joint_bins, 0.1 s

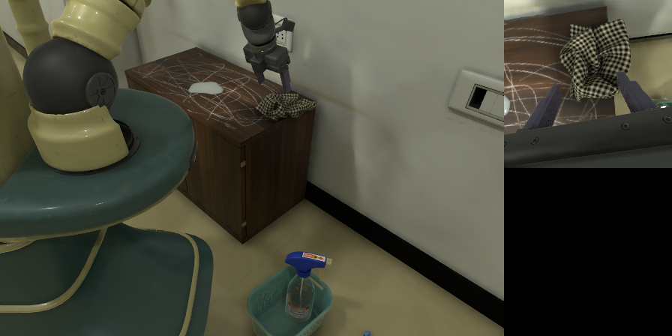R joints -62 48 -2 105 -26 6 36, 350 489 501, 24 28 -93, 78 -63 0, 79. Torso joints 331. Camera 312 -465 973, -2 78 -63, 100 2 0

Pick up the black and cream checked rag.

125 133 125 124 130 127 131 183 128
